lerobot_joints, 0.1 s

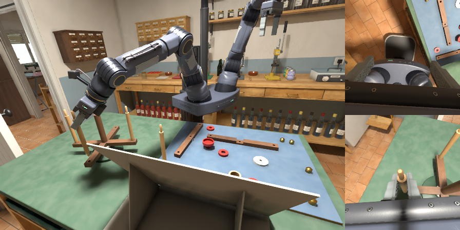R joints 42 41 -53 55 -10 47 -120, 175 -862 231, -39 -58 -71, -83 56 0, 15. L joints -46 27 2 59 -15 109 45, 377 -8 469, 0 0 -100, 0 -100 0, 110. Torso joints 592. Base. Camera 766 -880 459, -74 53 -42, 61 79 -7
{"right_j1.pos": 42.3, "right_j2.pos": 40.6, "right_j3.pos": -52.7, "right_j4.pos": 54.7, "right_j5.pos": -9.6, "right_j6.pos": 47.1, "right_j7.pos": -119.8, "right_grip.pos": 13, "left_j1.pos": -45.8, "left_j2.pos": 26.8, "left_j3.pos": 2.0, "left_j4.pos": 59.3, "left_j5.pos": -15.0, "left_j6.pos": 108.5, "left_j7.pos": 44.8, "left_grip.pos": 100, "t1.pos": 591.5, "forward.pos": 0.0, "left.pos": 0.0, "turn_left.pos": 0.0}

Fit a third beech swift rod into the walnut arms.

{"right_j1.pos": 46.1, "right_j2.pos": 42.2, "right_j3.pos": -51.0, "right_j4.pos": 53.7, "right_j5.pos": -8.4, "right_j6.pos": 44.8, "right_j7.pos": -120.9, "right_grip.pos": 0, "left_j1.pos": -45.8, "left_j2.pos": 26.8, "left_j3.pos": 2.0, "left_j4.pos": 59.3, "left_j5.pos": -15.0, "left_j6.pos": 108.5, "left_j7.pos": 44.7, "left_grip.pos": 100, "t1.pos": 591.6, "forward.pos": 0.0, "left.pos": 0.0, "turn_left.pos": 0.0}
